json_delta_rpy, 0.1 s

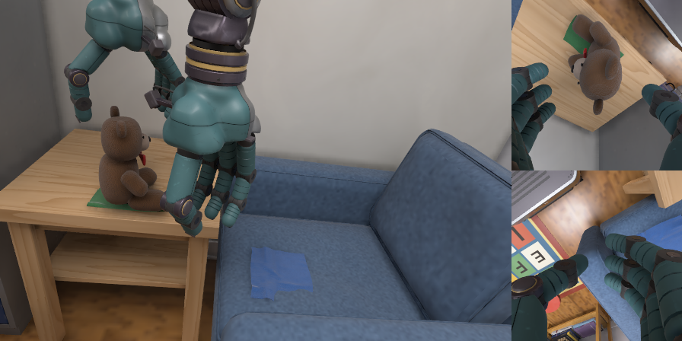R 503 239 790, 1 0 -100, 49 87 0, 26, tips 0 -29 232, 37 26 235, 0 26 234, -37 26 235. L 303 499 872, -10 14 -99, -77 -63 -1, 150, tips 0 90 232, 37 -87 235, 0 -88 234, -37 -87 234. Camera 517 -210 1128, 12 87 -47, 99 -5 15

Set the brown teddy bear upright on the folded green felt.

{"left": {"position": {"x": -0.4, "y": 6.1, "z": 12.5}}}
